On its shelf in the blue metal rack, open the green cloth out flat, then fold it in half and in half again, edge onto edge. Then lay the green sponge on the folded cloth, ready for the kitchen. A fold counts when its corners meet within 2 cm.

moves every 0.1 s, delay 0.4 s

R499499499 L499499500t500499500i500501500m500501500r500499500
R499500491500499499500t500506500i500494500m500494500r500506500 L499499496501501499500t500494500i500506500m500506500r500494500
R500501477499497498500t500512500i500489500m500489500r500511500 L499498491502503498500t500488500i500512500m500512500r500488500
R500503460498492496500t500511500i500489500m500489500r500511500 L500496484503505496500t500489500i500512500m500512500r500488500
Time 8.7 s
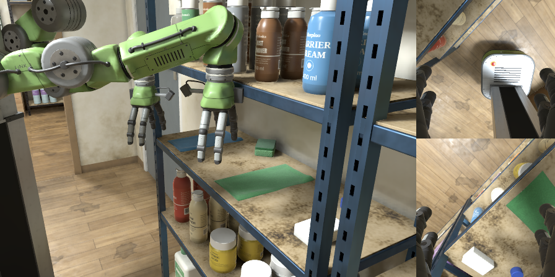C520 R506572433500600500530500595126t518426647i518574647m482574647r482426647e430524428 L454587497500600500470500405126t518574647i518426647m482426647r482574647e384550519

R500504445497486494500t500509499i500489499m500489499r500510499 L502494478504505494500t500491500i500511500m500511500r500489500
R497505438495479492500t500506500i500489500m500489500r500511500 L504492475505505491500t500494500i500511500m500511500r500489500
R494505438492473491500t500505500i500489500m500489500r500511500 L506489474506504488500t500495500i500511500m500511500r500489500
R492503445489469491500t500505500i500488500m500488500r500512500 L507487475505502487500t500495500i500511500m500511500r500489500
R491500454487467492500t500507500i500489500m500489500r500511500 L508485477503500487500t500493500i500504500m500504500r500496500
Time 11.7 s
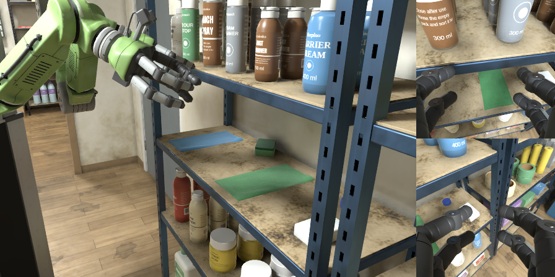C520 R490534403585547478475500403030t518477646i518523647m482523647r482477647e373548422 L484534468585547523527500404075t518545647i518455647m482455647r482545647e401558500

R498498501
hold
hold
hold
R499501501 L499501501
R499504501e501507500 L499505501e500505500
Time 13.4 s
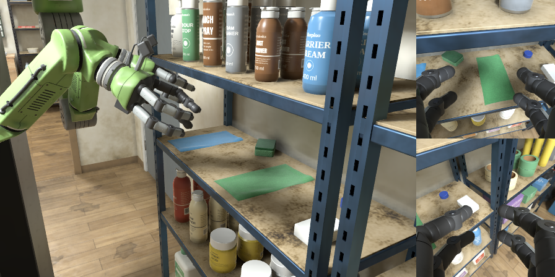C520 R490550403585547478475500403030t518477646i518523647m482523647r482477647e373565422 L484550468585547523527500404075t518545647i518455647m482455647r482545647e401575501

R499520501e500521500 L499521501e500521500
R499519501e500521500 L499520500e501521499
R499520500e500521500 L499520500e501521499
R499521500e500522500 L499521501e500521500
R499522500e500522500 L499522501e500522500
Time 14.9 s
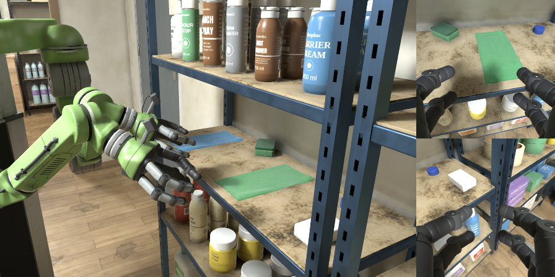C520 R490585403585547478475500403030t518477646i518523647m482523647r482477647e373600422 L484585468585547523527500404075t518545647i518455647m482455647r482545647e401610501

R499505500e502509500 L499506501e501508498
hold
hold
hold
hold
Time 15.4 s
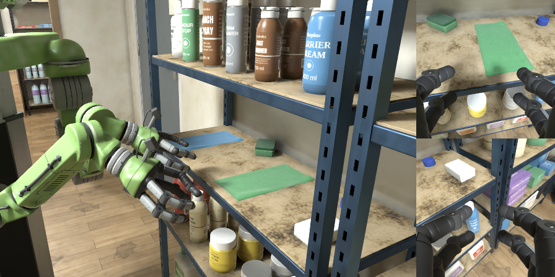C520 R490594403585547478475500403030t518477646i518523647m482523647r482477647e373609422 L484594468585547523527500404075t518545647i518455647m482455647r482545647e401618500

hold
L507500500500499499500
L518502500500498499500
L532504501501496499500
L544505500501495498500
L552505500501495497500
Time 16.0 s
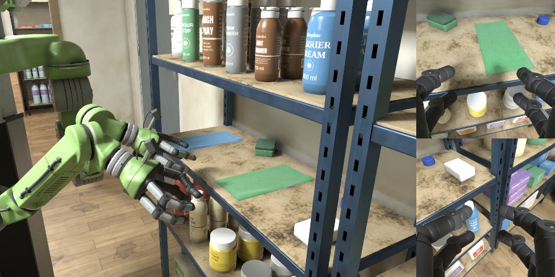C520 R490594403585547478475500403030t518477646i518523647m482523647r482477647e373609422 L485594468585547524527500404075t518545647i518455647m482455647r482545647e402618499

L555506500501495497500
L554507501501495497500
L552509501500496497500
L547513503500497497500
L541516504
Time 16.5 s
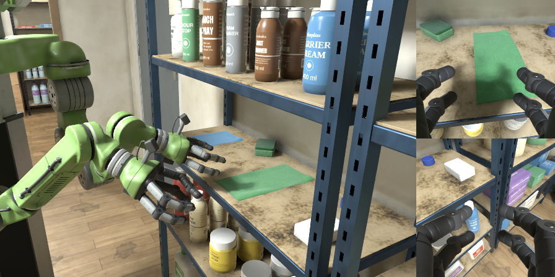C520 R490594403585547478475500403030t518477646i518523647m482523647r482477647e373609422 L509597468584544533536501407075t518545646i518455647m482455647r482546647e414617492

L530518505500500499500
L519517504
L509514502
L503510501
L500507501
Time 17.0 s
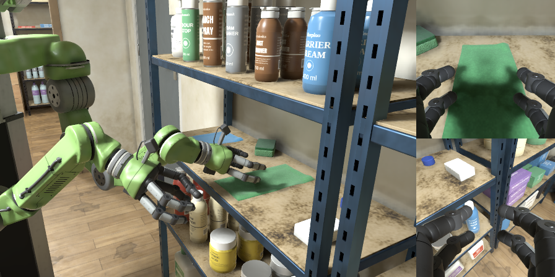C520 R490594403585547478475500403030t518477646i518523647m482523647r482477647e373609422 L532604470583541538542501409075t518545646i518455647m482455647r482546647e427615488

L499505501
hold
L500504500500500500500
hold
hold
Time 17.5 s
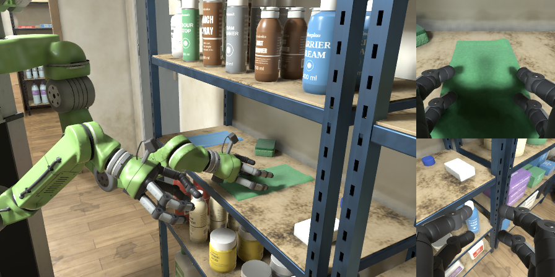C520 R489594403585547478475500403030t518477646i518523647m482523647r482477647e373609422 L535609470583540538541500409075t518545646i518455647m482455647r482546647e427616489

L500504502500503501500
L500504503500507501500
L499504504500512500500
L499504505499515500500
L499504507500516501500
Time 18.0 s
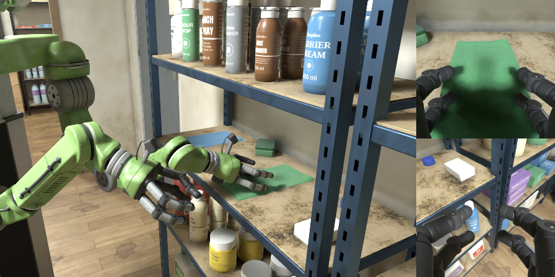C520 R489594403585547478475500403030t518477646i518523647m482523647r482477647e373609422 L535609470584540536540500408075t518545646i518455647m482454646r482545647e427617489

L500504506500517501500
L500504506500517500500
L500504506500517500500r500499500
L500503505500514501500
L500502504500510501500
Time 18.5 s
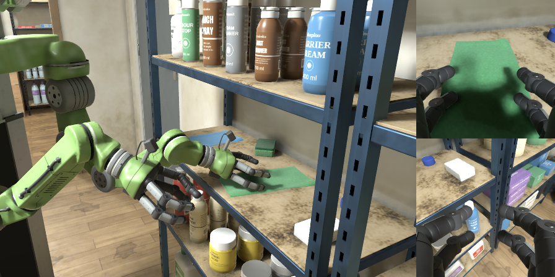C520 R489594403585547478475500403030t518477646i518523647m482523647r482477647e373609422 L535609472590540514515500401075t518545646i518455647m482455646r482546647e422622498

L499496502500506500500m500499500
R500500502e503503500 L498489503500502500500
R501499507500499500500e505506501 L494481509500499500500
R503499514500498499500 L488477517500498500500
R505500523499497499500 L481482527500497500500
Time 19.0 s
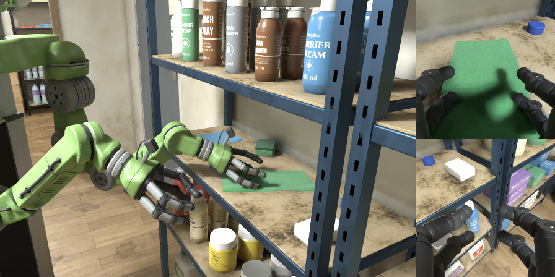C520 R490594403585547478475500403030t518477646i518523647m482523647r482477647e373609422 L535608473591541495494500400075t518545646i518454647m482455647r482546647e419623504

R507500530499495499500 L476490536500495500500
R509500533499495500500 L474495541500494500500
R509501534499495500500 L473496542500494500500
R509501534500495499500 L473496542500494500500
R509501533500495499500 L473496542500494500500
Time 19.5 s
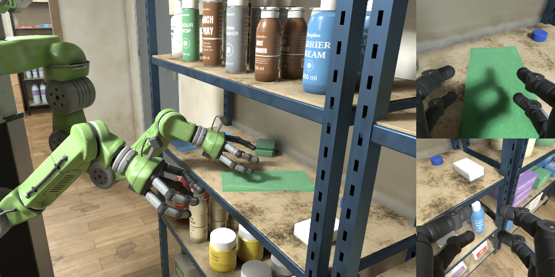C520 R492594413587546481479500402030t518477646i518523647m482523647r482477647e376611423 L528600484591541498498500400075t518545646i518454647m482454646r482545647e415623507

R509500533500494499500 L473496542500494500500
R509501534499494499500 L473496542500494500500
R509502534499495499500 L474497540500494500500
R510502535500495499500 L476497536501494500500
R510504538500494499500 L482498527
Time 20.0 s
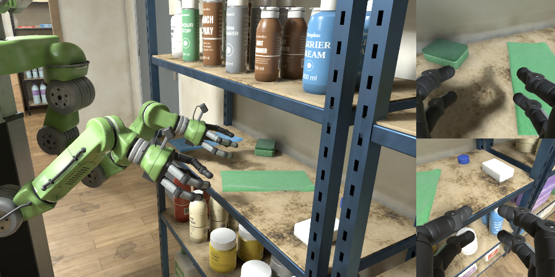C520 R498595431588545489488499401030t518477646i518523647m482523647r482477647e380610427 L514598507591540507508500400075t518545646i518454647m482454646r482545647e402626514

R511507541499493499500 L489500517500497501500
R512509543499493499500e506500506 L495502507e500504500
R512510545500493499500 L498501502e503505500
R512510546500492499500 L499501500
R512510545500492499500 L499501500
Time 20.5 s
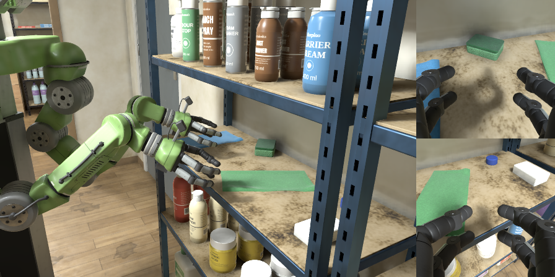C520 R504597451590544497498497400030t518477646i518523647m482523647r482477647e386610432 L504597524590541514516500401075t518545646i518454647m482454646r482545647e393627517

R512510544500493499500 L499502499
R511509541500494499500
R508507530500495499500 L499501499
R505504518500496499500
R501502509
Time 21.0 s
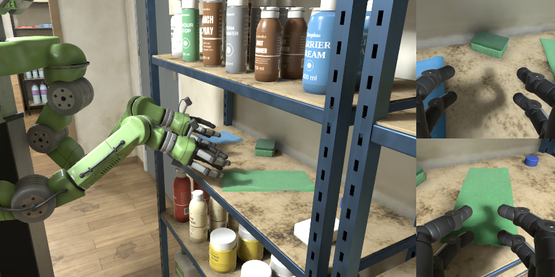C520 R511603476590543508511496401030t518477646i518523647m482523647r482477647e392609439 L503598524590541515517500401075t518545646i518454647m482454646r482545647e394628517

hold
R499499499
L499499500
hold
hold
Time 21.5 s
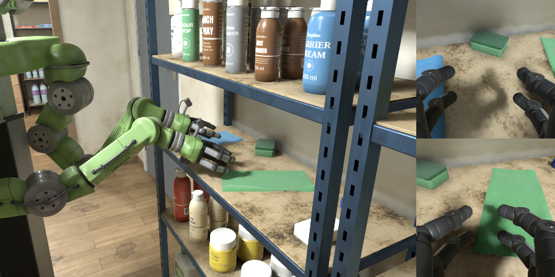C520 R514605486590542513516495401030t518477646i518523647m482523647r482477647e395608443 L503599524590541515517500401075t518545646i518454647m482454646r482545647e393628517

L498499499
R499499498 L498498499
hold
hold
hold
R498502499
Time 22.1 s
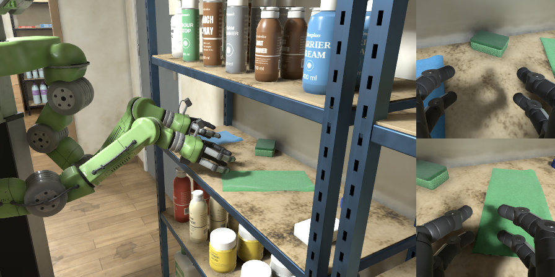C520 R514605485590542513516495401030t518477646i518523647m482523647r482477647e396608443 L503599524590541515517500401075t518545646i518454647m482454646r482545647e393628517

R498504498
R498506497
R498507498
R498507499
R499505499
R499504499
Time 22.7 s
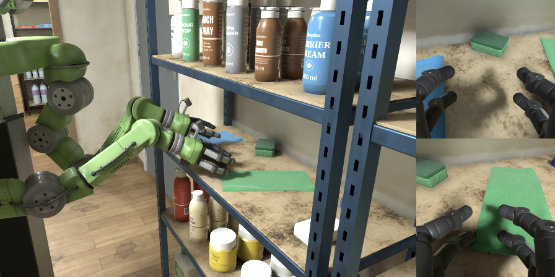C520 R514607485590542513516495401030t518477646i518523647m482523647r482477647e395609442 L503598524590541515517500401075t518545646i518454647m482454646r482545647e393628517

R499505499
hold
Rr500499500
hold
hold
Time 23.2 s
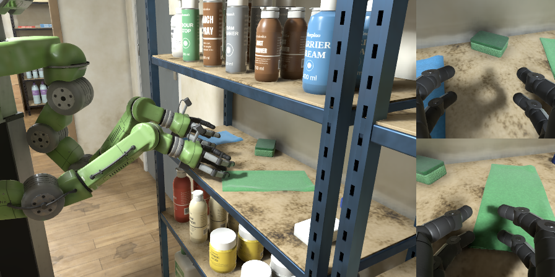C520 R514609485590541513516496401030t518477646i518523647m482523647r482478646e394610442 L503598524590541515517500401075t518545646i518454647m482454646r482545647e393628517

R499499499
R499495500r500499501
R499493500
R498494501
Rr500501500
R499500500
R499503499
R499506499
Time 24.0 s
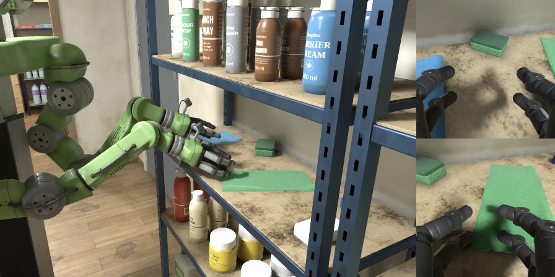C520 R514607485590542513516496401030t518477646i518523647m482523647r482476647e395609442 L503599524590541515517500401075t518545646i518454647m482454646r482545647e393628517

R499506499
R499505499
R499505499
hold
hold
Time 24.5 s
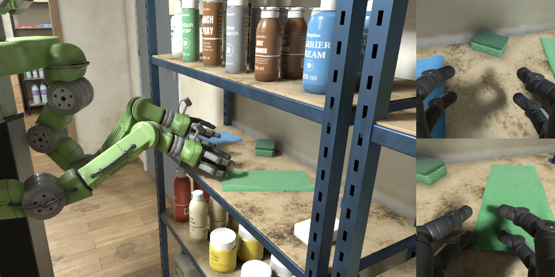C520 R513608485590542513516495401030t518477646i518523647m482523647r482477647e394610442 L503598524590541515517500401075t518545646i518454647m482454646r482545647e393628517

Rm500512501
Rm500513501
Rm500513501
Rm500512500
Rm500512499
hold
